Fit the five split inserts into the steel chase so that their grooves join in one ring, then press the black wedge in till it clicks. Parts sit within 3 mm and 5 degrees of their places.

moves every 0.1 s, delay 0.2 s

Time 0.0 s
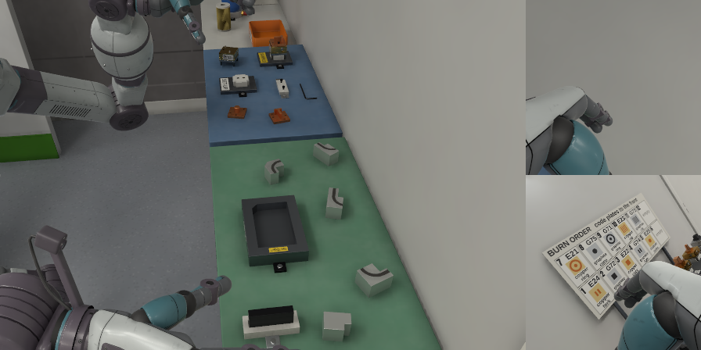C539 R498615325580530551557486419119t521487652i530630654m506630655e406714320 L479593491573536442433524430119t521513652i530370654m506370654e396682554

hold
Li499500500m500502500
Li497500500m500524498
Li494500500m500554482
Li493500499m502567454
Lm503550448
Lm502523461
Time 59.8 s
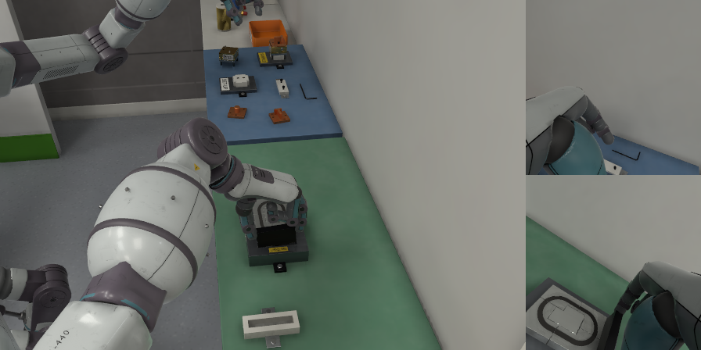C539 R507661407509600502599491514045t521513653i520602654m509555579e446615290 L489612553538587470434503425034t521479653i521405654m508445593e378650583

R503504501499500504500
R502504500
R501504500500500501500
R500504500t500530496
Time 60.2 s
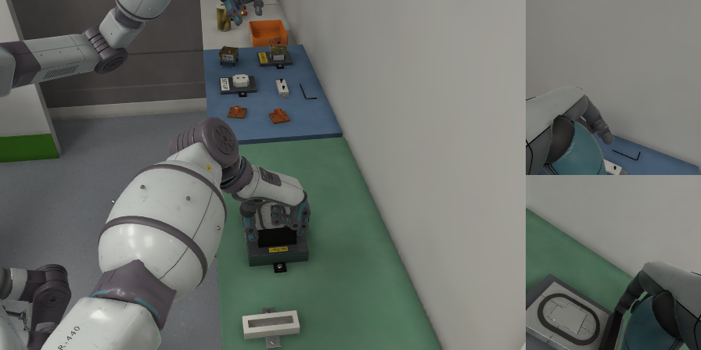C539 R508663408502600502599498514045t521513653i520602654m509555579e448615291 L489612553538587470434503425034t521479653i521405654m508445593e378650583

R500504500
R500505500
R500505500
R500507500
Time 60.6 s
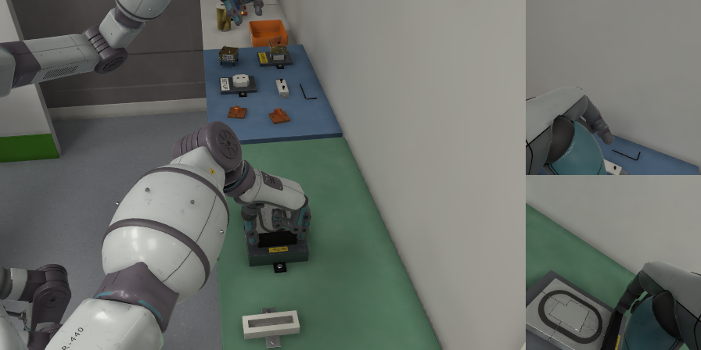C539 R508665408502600502599498514045t520513653i520602654m509555579e448616291 L489612553538587470434503425034t521479653i521405654m508445593e378650582

R500509499
R500510499t501529496i504471496
R501511500
Rt503529496
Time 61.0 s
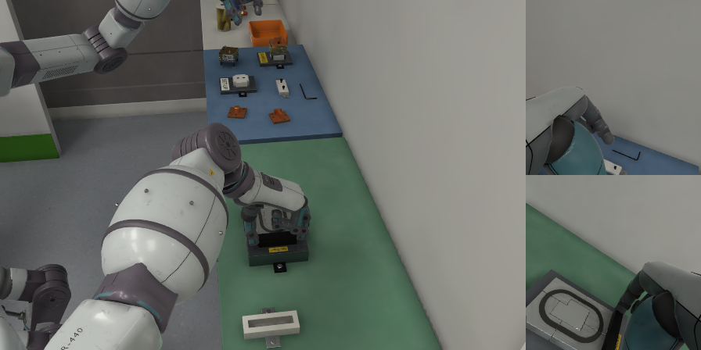C539 R507665408502600502599498514045t520513653i520602654m509555579e448616291 L488612553538587470434503425034t521479653i521405654m508445593e378650583

R501500499
hold
hold
R500501500
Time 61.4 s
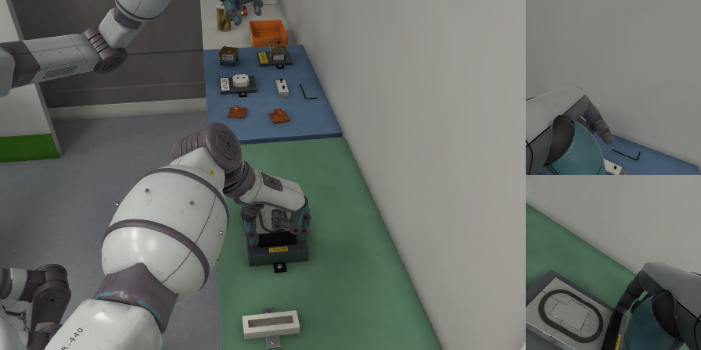C539 R508665407502600502599498514046t521512653i521601655m509555579e448616291 L489612553538587470434503425034t521479653i521405654m508445593e378650583

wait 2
Rt501517499i502484499
R500501500t500502500i500498500
R500500500t500499500i500501500
hold
R500499500t500499500i500501500
R500497500
R499488500t500496500i500504500
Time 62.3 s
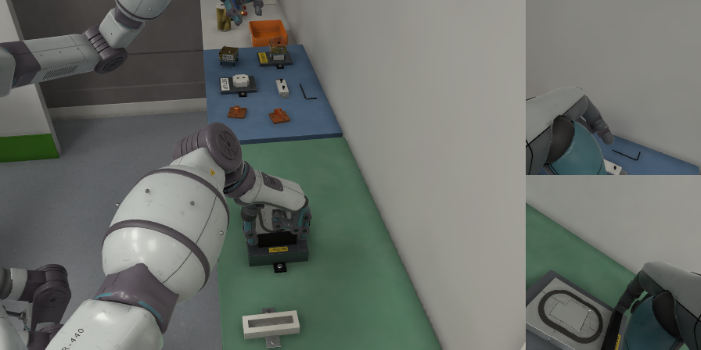C539 R508665408502600502599498514049t521510653i521603655m509555579e448616291 L489612553538587470434503425034t521479653i521405654m508445593e378650583

R498478499502500500500t500493500i500508500m500499506
R494469497511500502500t500495500m500498509
R488464493521500504500t500498500i500504500m500499511
R483462489530500505500
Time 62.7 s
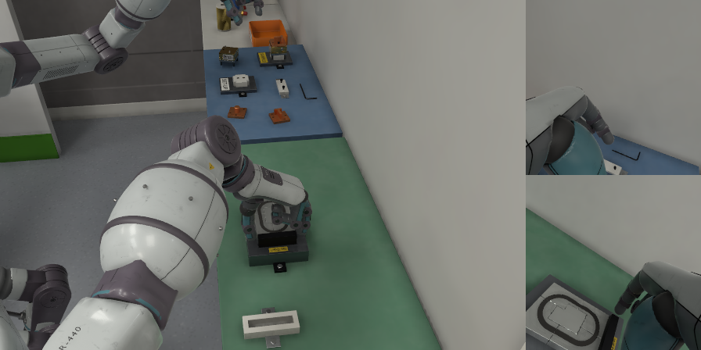C539 R507659408501600504599498514056t521505653i521609655m509555582e445615289 L489612553538587470434503425034t521479653i521405654m508445593e378650583

R480463488536499505500m500501505
R479467489538499506500
R480471490536500506500
R485478493529500505500i501499500e450506480 Le500500500
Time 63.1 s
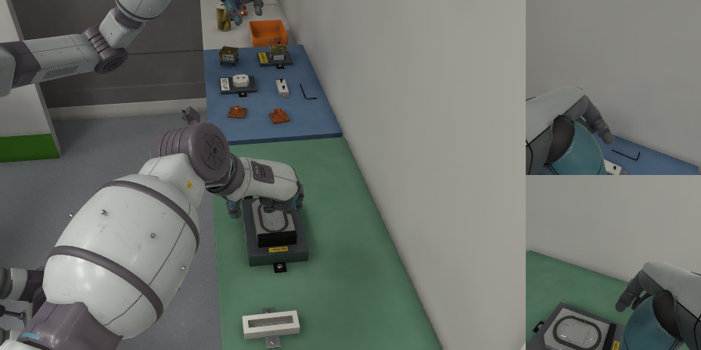C539 R499643405494589546599499514058t521505653i521611655m509554592e421616273 L489612553538587470434503425034t521479653i521405654m508445593e378650582

R490485495522500503500
R495493497512500502500
hold
hold
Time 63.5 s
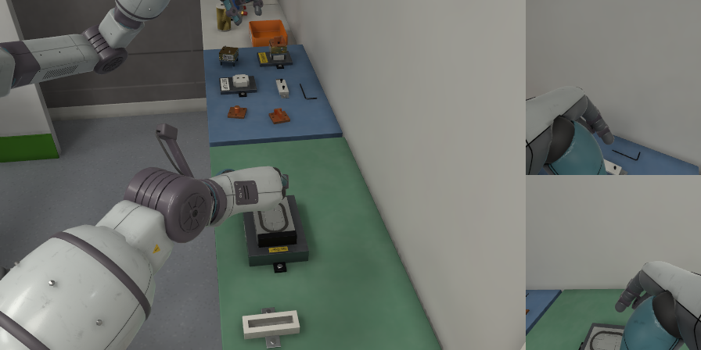C539 R493633404489565575599500514057t521505653i522610655m509554592e405617267 L489612553538587470434503425034t521479653i521405654m508445593e378650583

R500501501501500500500
hold
hold
hold
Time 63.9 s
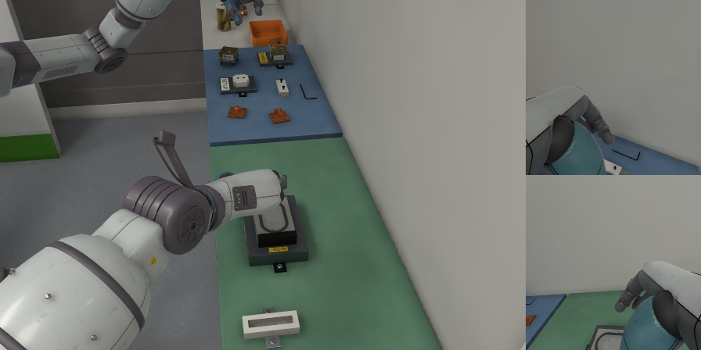C539 R493633404489564576599500514057t521505653i522610655m509554592e405617267 L489612553538587470434503425034t521479653i521405654m508445593e378650582

R500500500
hold
hold
hold
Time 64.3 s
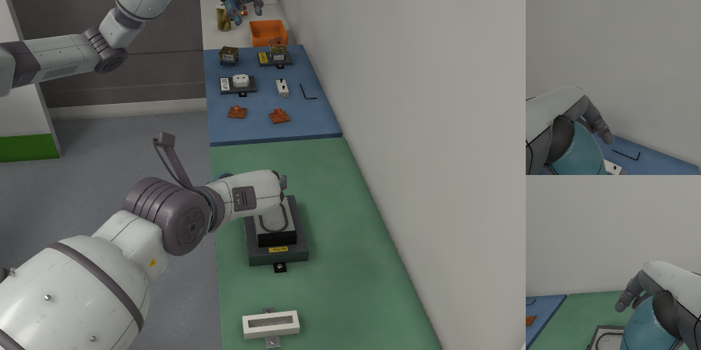C539 R493633404489564576599500514057t521505653i522610655m509554592e405617267 L489612553538587470434503425034t521479653i521405654m508445593e378650582

hold
hold
hold
hold
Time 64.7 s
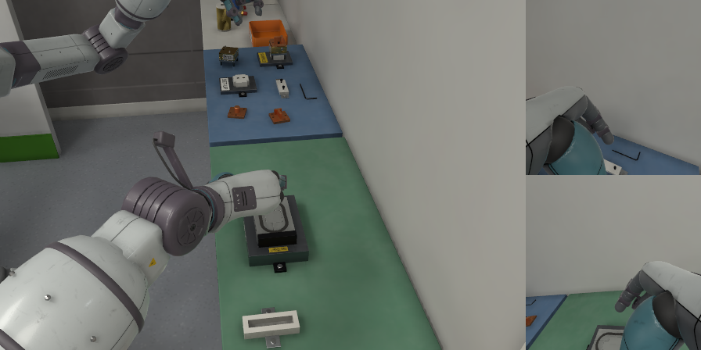C539 R493633404489564576599500514057t521505653i522610655m509554592e405617267 L489612553538587470434503425034t521479653i521405654m508445593e378650582

done
